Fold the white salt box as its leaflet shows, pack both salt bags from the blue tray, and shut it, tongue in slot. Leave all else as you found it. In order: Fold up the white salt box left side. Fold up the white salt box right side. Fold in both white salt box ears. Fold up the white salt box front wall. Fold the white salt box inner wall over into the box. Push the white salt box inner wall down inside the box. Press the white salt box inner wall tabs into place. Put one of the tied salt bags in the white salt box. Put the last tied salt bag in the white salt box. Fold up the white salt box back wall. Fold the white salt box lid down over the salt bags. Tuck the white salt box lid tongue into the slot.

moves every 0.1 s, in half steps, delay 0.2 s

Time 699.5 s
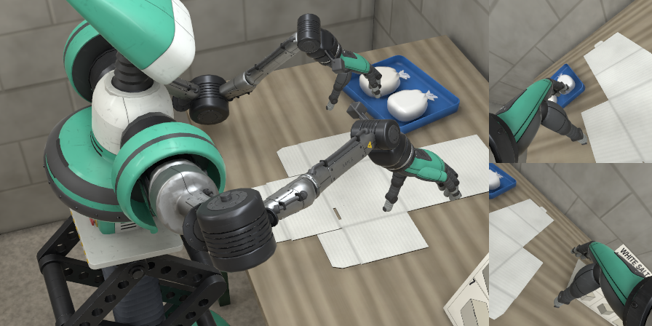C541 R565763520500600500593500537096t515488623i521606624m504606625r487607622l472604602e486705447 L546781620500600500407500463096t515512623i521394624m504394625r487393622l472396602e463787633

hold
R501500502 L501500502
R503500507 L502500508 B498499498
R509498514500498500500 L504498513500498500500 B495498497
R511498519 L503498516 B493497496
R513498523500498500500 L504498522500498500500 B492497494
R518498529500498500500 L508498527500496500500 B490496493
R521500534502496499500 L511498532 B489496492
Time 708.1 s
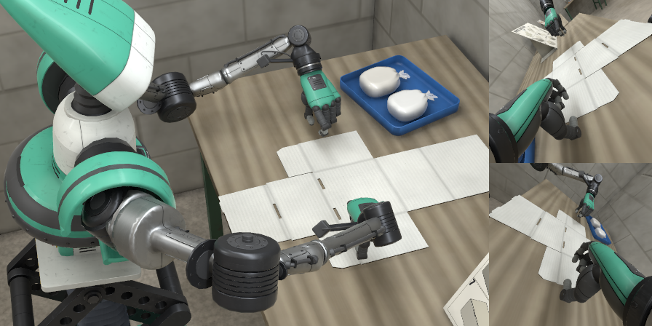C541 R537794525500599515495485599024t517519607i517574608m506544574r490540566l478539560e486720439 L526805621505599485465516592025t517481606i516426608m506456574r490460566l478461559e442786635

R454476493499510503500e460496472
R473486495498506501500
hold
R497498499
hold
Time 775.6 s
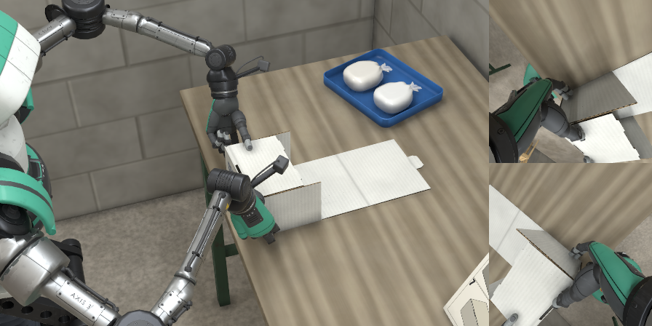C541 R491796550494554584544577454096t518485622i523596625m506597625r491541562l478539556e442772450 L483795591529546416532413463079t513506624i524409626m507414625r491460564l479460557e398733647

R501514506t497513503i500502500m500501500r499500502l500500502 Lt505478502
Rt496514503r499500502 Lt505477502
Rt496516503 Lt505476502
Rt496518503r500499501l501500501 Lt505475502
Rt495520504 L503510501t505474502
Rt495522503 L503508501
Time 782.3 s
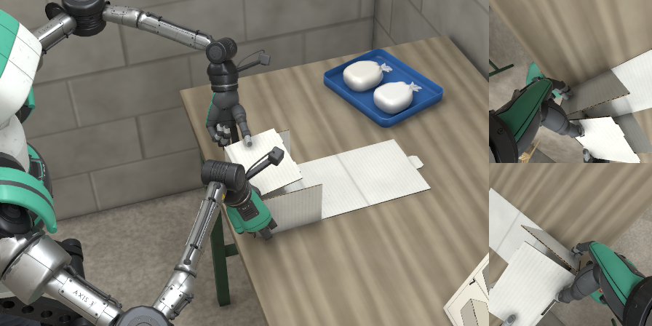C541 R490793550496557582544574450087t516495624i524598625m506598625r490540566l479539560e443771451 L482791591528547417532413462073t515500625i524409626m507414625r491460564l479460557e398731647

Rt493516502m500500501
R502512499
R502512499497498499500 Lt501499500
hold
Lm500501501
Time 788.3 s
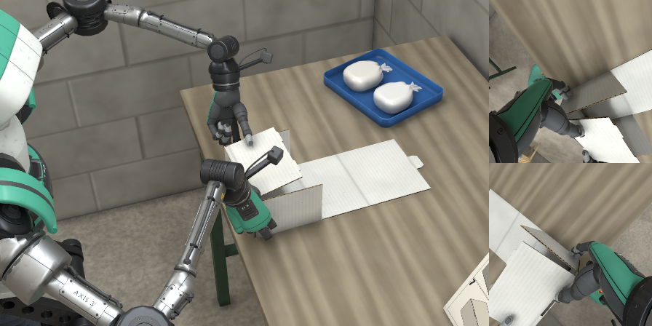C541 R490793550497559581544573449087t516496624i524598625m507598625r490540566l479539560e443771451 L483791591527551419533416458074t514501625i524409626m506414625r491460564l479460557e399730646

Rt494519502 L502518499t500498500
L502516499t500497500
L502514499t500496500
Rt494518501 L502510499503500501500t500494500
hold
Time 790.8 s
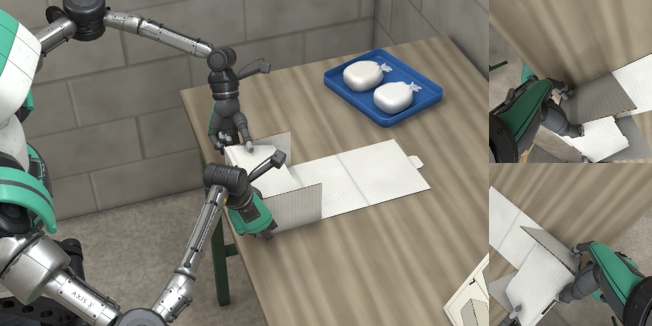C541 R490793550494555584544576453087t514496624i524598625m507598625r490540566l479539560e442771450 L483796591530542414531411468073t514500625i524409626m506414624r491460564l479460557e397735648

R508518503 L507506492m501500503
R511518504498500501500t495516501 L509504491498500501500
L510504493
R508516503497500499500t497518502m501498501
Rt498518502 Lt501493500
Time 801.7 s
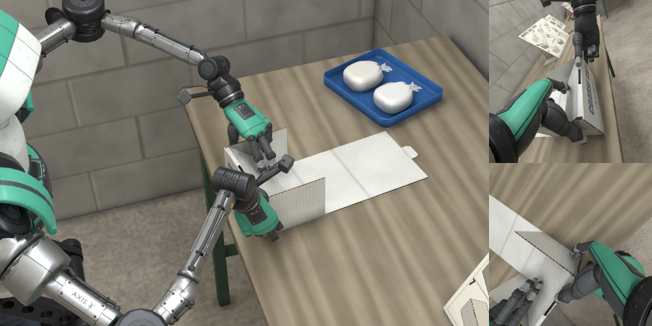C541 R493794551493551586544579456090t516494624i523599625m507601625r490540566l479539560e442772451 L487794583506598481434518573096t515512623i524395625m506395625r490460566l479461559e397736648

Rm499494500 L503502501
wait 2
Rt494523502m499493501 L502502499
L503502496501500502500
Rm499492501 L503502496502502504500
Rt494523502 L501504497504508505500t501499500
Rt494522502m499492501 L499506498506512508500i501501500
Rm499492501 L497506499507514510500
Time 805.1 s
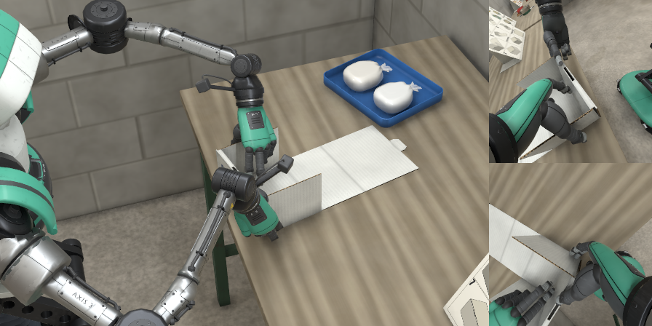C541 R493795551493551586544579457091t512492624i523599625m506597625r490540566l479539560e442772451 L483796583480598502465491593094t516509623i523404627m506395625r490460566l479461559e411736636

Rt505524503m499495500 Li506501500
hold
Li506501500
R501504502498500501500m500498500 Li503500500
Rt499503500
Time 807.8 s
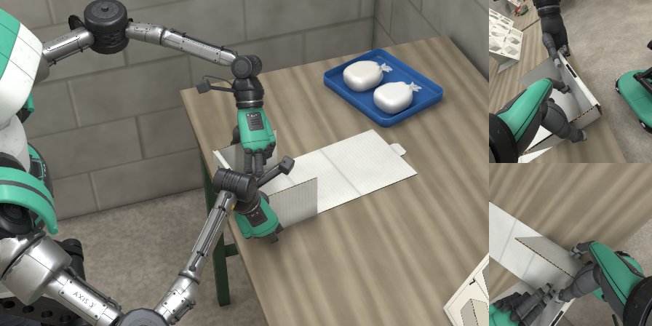C541 R493796551493553585543578455088t515495625i523599625m506598625r490540566l479539560e442772451 L483797583479598503466490594093t516507623i523403627m506395625r490460566l479461559e411736636

Rm500500501 Li501500500
Li501501501
hold
Li501500500
Li501498499
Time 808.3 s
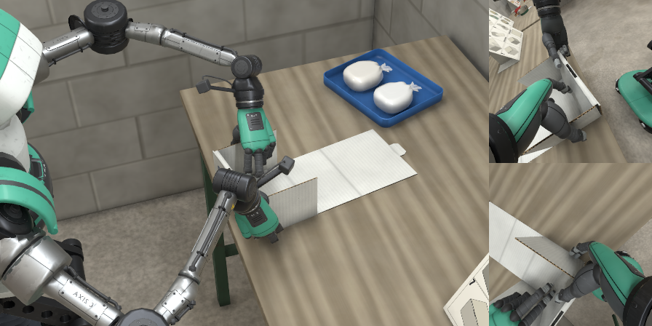C541 R493796551493553585543578455089t515495625i523599625m506598625r490541566l479539560e442772451 L483797583479598502466490594093t516507623i523404627m506395625r490460566l479461559e411736636

Li501496498
Li501493498
Li501491497
Rr500499500 Lt499500500i501489497
Li501489496
Li501490496
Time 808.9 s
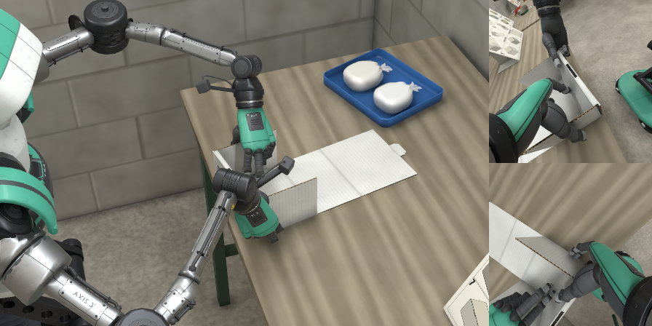C541 R493796551493553585543578455089t515495625i523599625m506598626r490541566l479539560e442772451 L483797583479598502466490594093t516507623i523403627m506395625r490460566l479461559e411736636

hold
Li501494497
Li501494497
hold
hold
Li501494498
Lt501500500
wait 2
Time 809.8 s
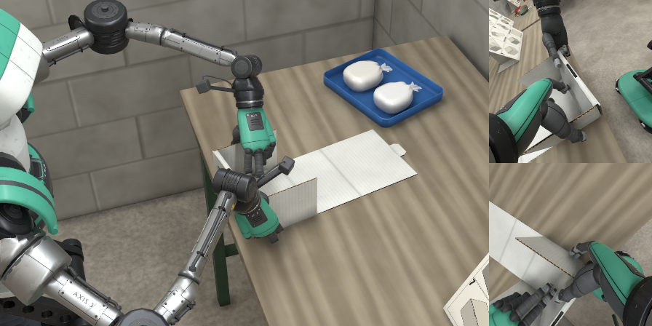C541 R493796551493552585543578455089t515495625i523599625m506598626r490540566l479539560e442772451 L483797583479598502466490594096t515508623i523394624m506395625r490460566l479461559e411736636

Lt500499500i501499500
Rr501501500 Li501500500
Li501501500
Li501502501
Rr500500501
Li501503501
Li501503501
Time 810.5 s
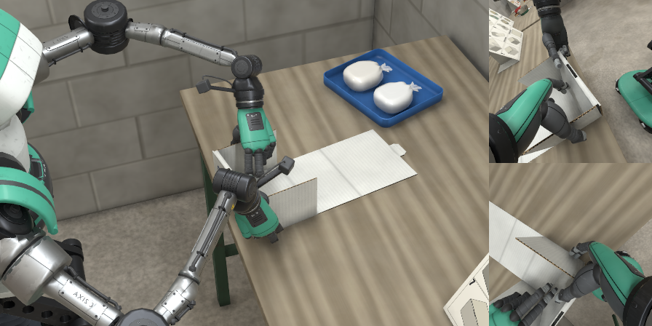C541 R493796551493552585543578455089t515495625i523599625m506598626r491541566l479539560e442772451 L483797583479598502466490594096t516507623i524391623m506395625r490460566l479461559e411736636

Rr499500500 Li501503501
Li501503501
hold
Rr500499500 Li501503501
hold
hold
Li501503501
hold
Li500504501
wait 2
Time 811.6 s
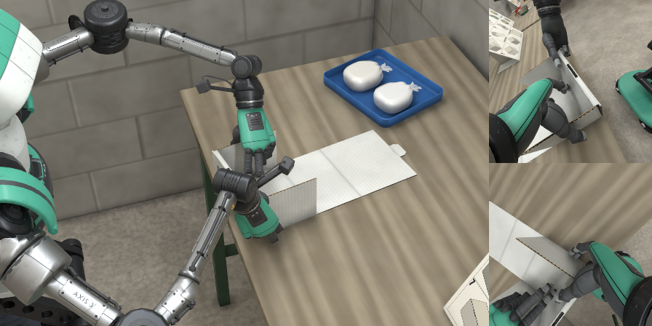C541 R493796551493552585543578455088t515495625i523599625m506598626r490540566l479539560e442772451 L483797583479598502466490594096t516507623i524397625m506395625r490460566l479461559e411736636

Li500502500
Rr500501500 Lt499499501
Li500502501
Lt499499500i500504501
Lt499499500i501503501
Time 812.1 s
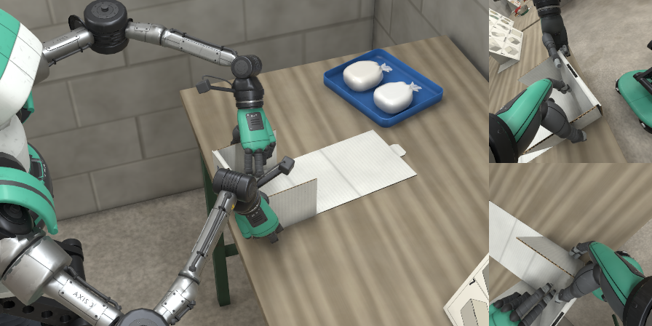C541 R493796551493552585543578455088t515495625i523599625m506598626r490540566l479539560e442772451 L483797583479598502466490594095t516508623i523401626m506395625r490460566l479461559e411736636

hold
Li501501500
hold
Lt500499500
Rr500499500
Li500501501
Li500502501
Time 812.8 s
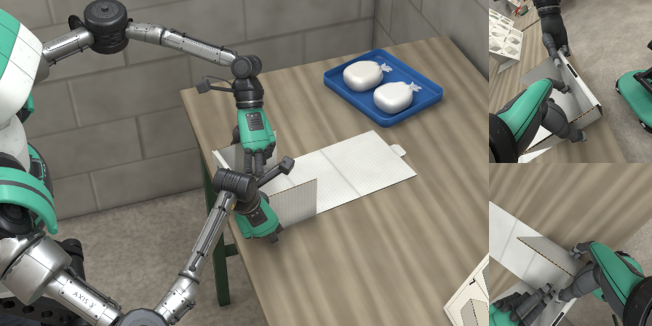C541 R493796551493553585543578455089t515495625i523599625m506598626r490541566l479539560e442772451 L483797583479598502466490594093t515507623i523403626m506395625r490460566l479461559e411736636

Li500501500
Li500499499
Li501497499
hold
Li501498500
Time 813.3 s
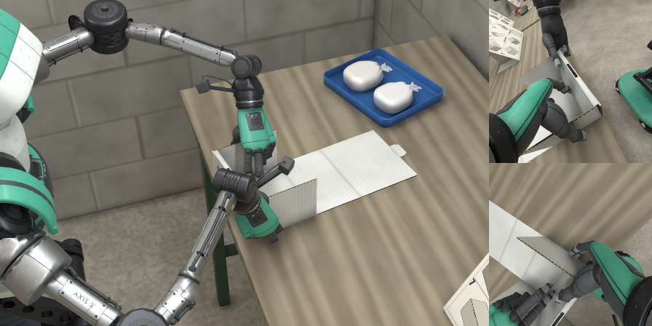C541 R493796551493552585543578455089t515495625i523599625m506598626r490540566l479539560e442772451 L483797583479598502466490594092t516507623i523404627m506395625r490460566l479461559e411736636

Rr499500500
hold
Rr500501500 Li500498499
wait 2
Li501499500
Li501501501
hold
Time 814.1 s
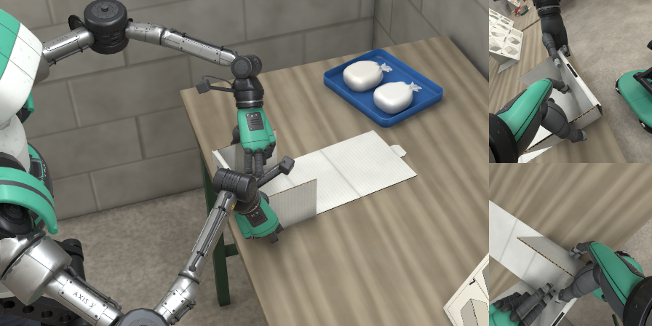C541 R493796551493553585543578455089t515495625i523599625m506598626r490541566l479539560e442772451 L483797583479598502466490594093t516507623i523402626m506395625r490460566l479461559e411736636

Rm500500499 Li501500500
hold
Li501498499
Rr500499500 Lt500500499
Rm500500501
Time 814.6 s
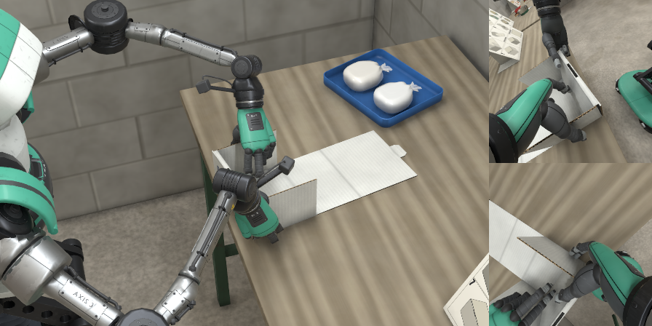C541 R493796551493553585543578455088t515495625i523599625m506598625r490541566l479539560e442772451 L483797583479598502466490594093t516507623i523402626m506395625r490460566l479461559e411736636

Lt501500500
Lt500502501i501500500
Lt499503501i500501500
hold
Lt499502500i500502501
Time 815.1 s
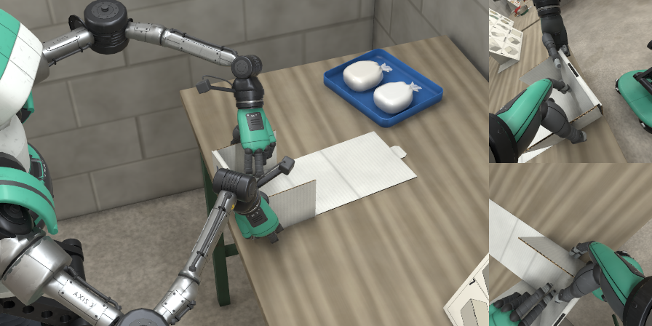C541 R493796551493552585543578455089t515495625i523599625m506598626r490540566l479539560e442772451 L483797583479598502466490594096t516509623i524401626m506395625r490460566l479461559e411736636

Rr500501500 Li500504501
Lt500499500i500503501
Rm500500499
Lt500497501i501500500
hold
Lt500497501
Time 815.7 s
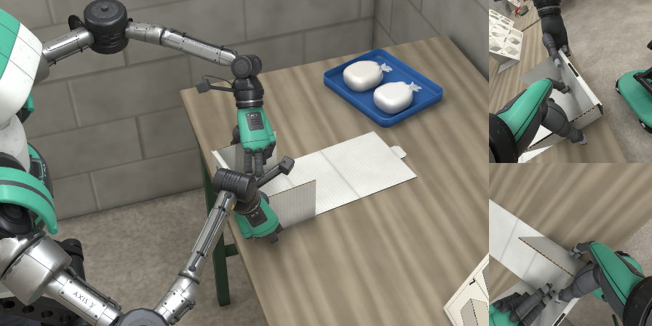C541 R493796551493553585543578455089t515495625i523599625m506598625r490541566l479539560e442772451 L483797583479598502466491594096t515512623i523404627m506395625r490460566l479461559e411736636

Rm500500501 Li501499500
Rr500499500
Lt500497500
hold
Li501498499
Lt500499500
Lt500499500
Rr500500501 Li500499500
Li500501501
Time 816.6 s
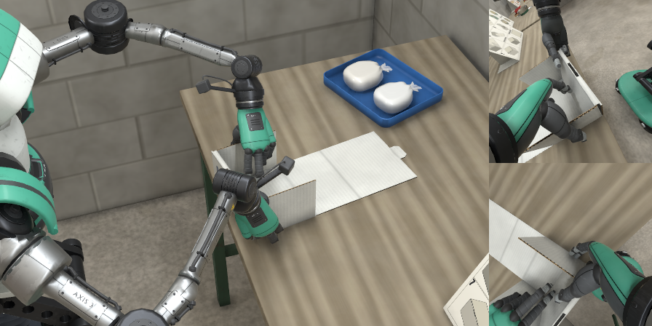C541 R493796551493552585543578455089t515495625i523599625m506599626r490540566l479539560e442772451 L483797583479598502466490594094t515508623i523403626m506395625r490460566l479461559e411736636

hold
Li500499500
hold
Li500498499
Li501497499
Li501497499
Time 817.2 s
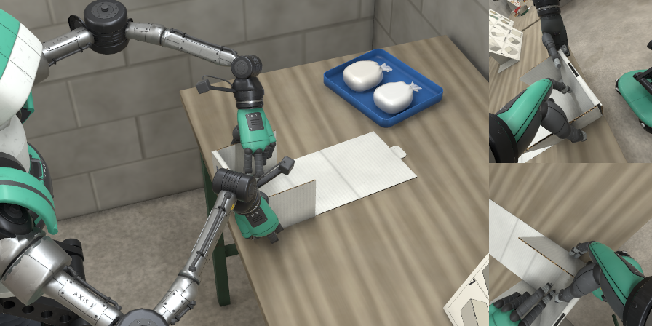C541 R493796551493552585543578455089t515495625i523599625m506599626r490540566l479539560e442772451 L483797583479598502466490594093t516507623i523403627m506395625r490460566l479461559e411736636

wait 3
Rr500501500 Li501500500
hold
hold
Li501501500
hold
Rr500499500 Li500502501
Li500503501
hold
hold
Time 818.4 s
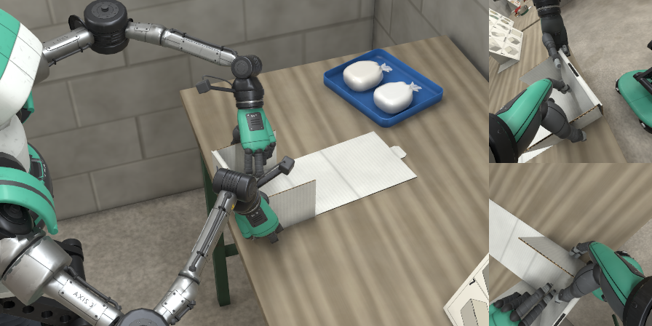C541 R493796551493553585543578455089t515495625i523599625m506599626r490541566l479539560e442772451 L483797583479598502466490594094t516507623i523401626m506395625r490460566l479461559e411736636

hold
Rr499500500 Li501500500
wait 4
Li501499500
Rr501500500
hold
hold
Li500499499
Li500498499
hold
hold
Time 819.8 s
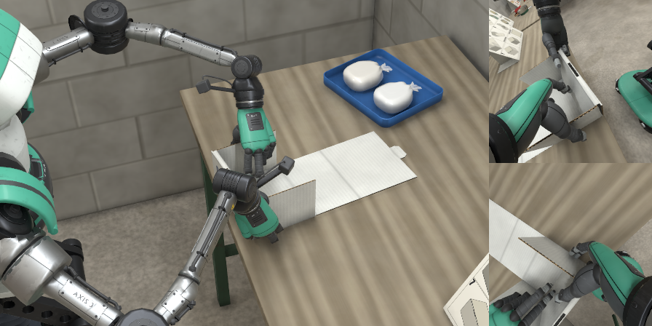C541 R493796551493552585543578455089t515495625i523599625m506599626r490540566l479539560e442772451 L483797583479598502466490594093t516507623i523403627m506395625r490460566l479461559e411736636

Rr500501500 Li501499500
Li501500500
Li501501500
Li501502501
hold
Rr499499500 Li500503501
Li500501500
hold
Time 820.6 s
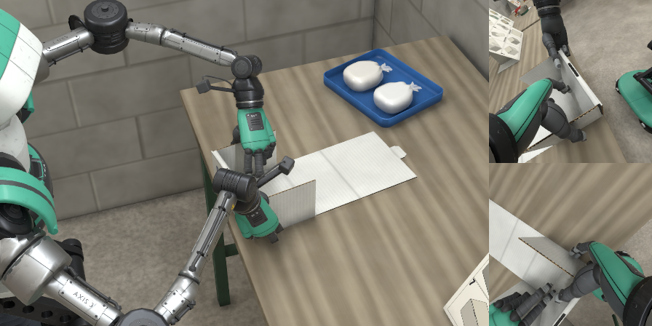C541 R493796551493553585543578455089t515495625i523599625m506599626r490541566l479539560e442772451 L483797583479598502466490594093t516507623i523403627m506395625r490460566l479461559e411736636

hold
Li501499500
hold
Rr501500500
hold
Li501498499
hold
Li501497499
hold
Li501499500
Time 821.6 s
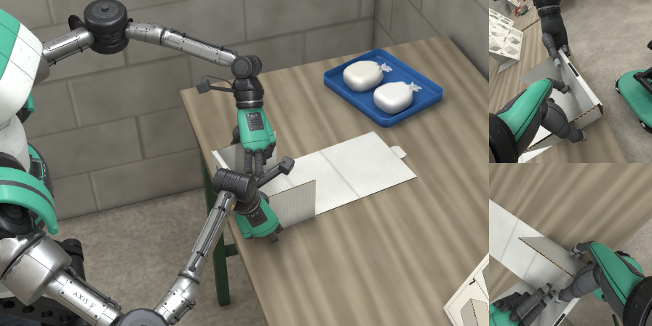C541 R493796551493552585543578455089t515495625i523599625m506599626r490540566l479539560e442772451 L483797583479598502466490594094t516507623i523402626m506395625r490460566l479461559e411736636

hold
Rr499500501 Li500501501
hold
Li500501500
Lt501500499i501499499
Li501498499
Lt501499500
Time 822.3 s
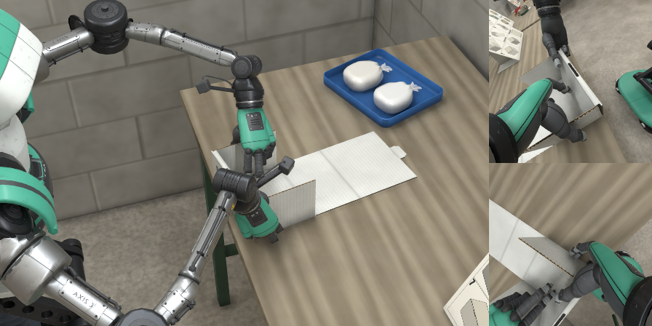C541 R493796551493552585543578455089t515495625i523599625m506599626r490540566l479539560e442772451 L483797583479598502466490594093t516507623i523403627m506395625r490460566l479461559e411736636

Lt500500501i501499500
Lt499502501
Rr501500500 Lt498503501
Lt499502500
Lt499501499
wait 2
Lt500499501
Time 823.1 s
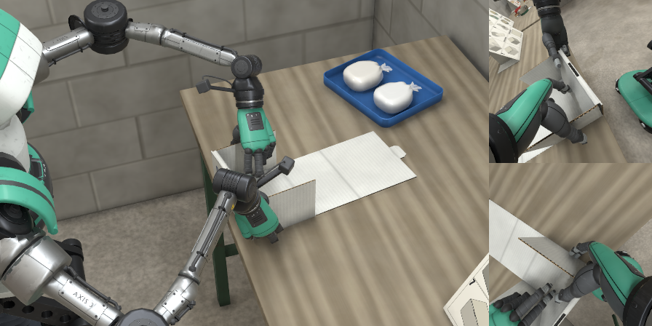C541 R493796551493552585543578455089t515495625i523599625m506599626r491540566l479539560e442772451 L483797583479598502466490594096t515511623i523402626m506395625r490460566l479461559e411736636

Lt500500501
Rr499500500
hold
Lt500497501i500501500
hold
Lt500496501
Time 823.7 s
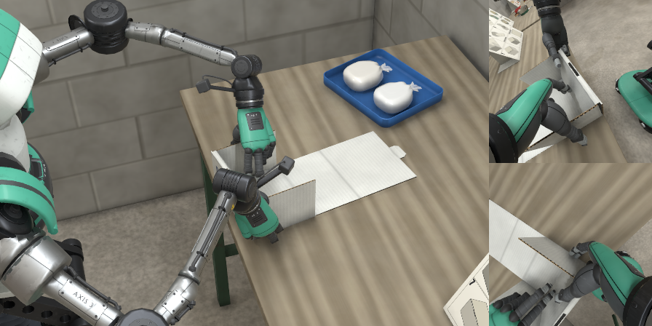C541 R493796551493552585543578455089t515495625i523599625m506599626r490540566l479539560e442772451 L483797583479598502466490594096t515514622i523401626m506395625r490460566l479461559e411736636

Li500502500
Lt500497501i500502501
Lt500498501i500503501
hold
Rt500498500i500502501m500502500r501500500 Li501501500
R501498502502498504500i500503501m500503500
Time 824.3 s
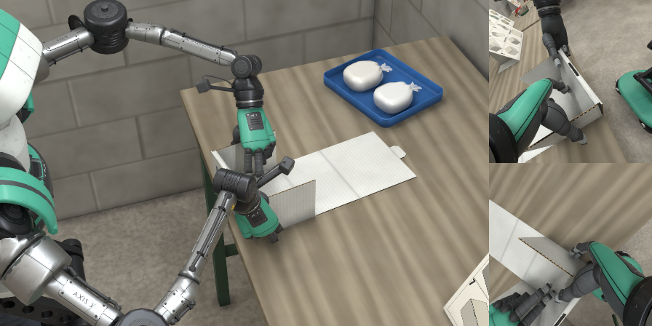C541 R493796551493552585543578455089t515495625i523599625m506599626r490540566l479539560e442772451 L483797583479598502466491594096t515512623i523404627m506395625r490460566l479461559e411736636

R502496504502492508500 Lt500496501
R501492506501486511500t500496499i500503499m500504500
R501490506502484514500t500497499i500502499
R502492504507484514500t500497499i500503499m500503500
R500494500513482509500r499500500 Lt500499500
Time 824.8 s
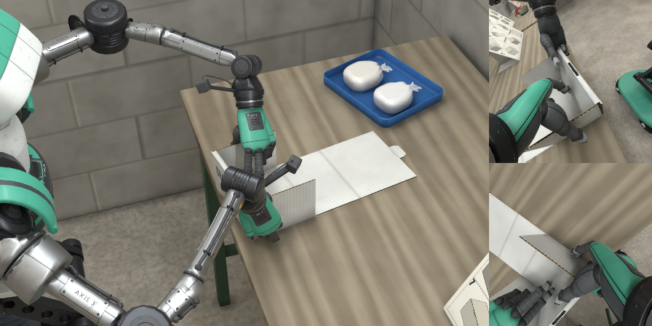C541 R493795551483551584541581459096t515491624i523603625m507604625r491540566l479539560e443772453 L483797583479598502466490594095t515510624i523404627m506395625r490460566l479461559e411736636

R497498493525484501500
R495502485538486495500t500499500i501500500 Li501499500
R493504481539490488500m500498500
R489504485530494479500m500497500 Lt500497500i501498499
R486506493518498473500i500499500
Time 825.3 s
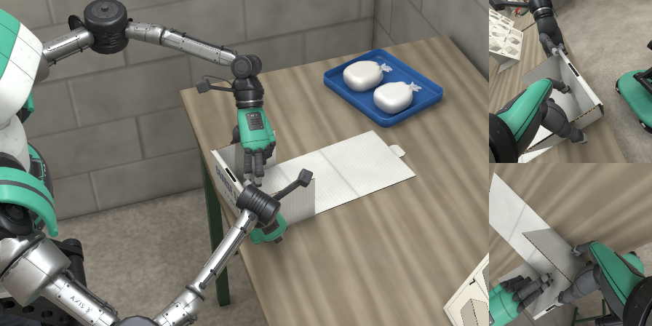C541 R492794549470532590544588483096t515489623i524606624m506608625r490540566l479539560e440774450 L483797583479598502466491594096t516511623i523404627m506395625r490460566l479461559e411736636

R485506501511502472500m500496501 Lt499497501i500498500
R484506508500508471500 Li500498500
R482504513489516472500 L499500498
R484504519483522473500m501498501
R485504520481522474500 Lt499496500
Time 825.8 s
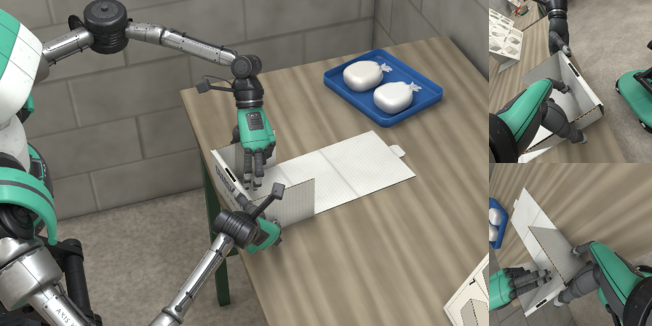C541 R489796548480532593565575488096t515488623i524604625m506606625r490540566l479539560e431777440 L483797583479598502466491594096t515511623i523402626m506395625r490460566l479461559e411736636

R488504521482520477500
R492504520484520481500 Li501501500
R493504514489516485500i501502499 Lt500498501
R495502509494508492500
R498500505498504496500i501503499 Li501502501
